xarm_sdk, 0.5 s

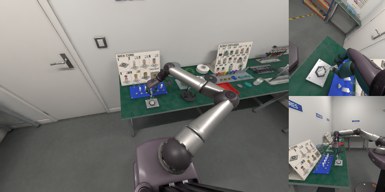R 507 9 917, -1 -1 -100, -4 100 -1, 5, tips 15 35 124, 24 54 125, 6 56 125, -10 42 59, -22 40 54. Base. Head -9 52. Camera 17 141 1517, 61 -9 -79, -15 -99 0
arm.set_servo_cartesian([507.3, 9.0, 916.8, -179.5, -0.7, -177.8])
arm.set_gripper_position(41)
arm.move_thumb(15.0, 35.3, 124.3)
arm.move_index(23.6, 53.9, 125.4)
arm.move_middle(6.0, 55.8, 124.7)
arm.move_ring(-10.4, 41.9, 59.1)
arm.move_little(-21.7, 40.2, 53.8)
base.move(0.0, 0.0, 0.0)
head.move(-8.6, 51.6)

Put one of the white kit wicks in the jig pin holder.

arm.set_servo_cartesian([506.4, 9.5, 904.1, -179.5, -0.7, -177.9])
arm.set_gripper_position(0)
arm.move_thumb(14.8, 40.1, 123.1)
arm.move_index(23.2, 51.6, 124.6)
arm.move_middle(5.9, 53.5, 123.6)
arm.move_ring(-10.6, 42.1, 58.9)
arm.move_little(-21.2, 40.1, 54.5)
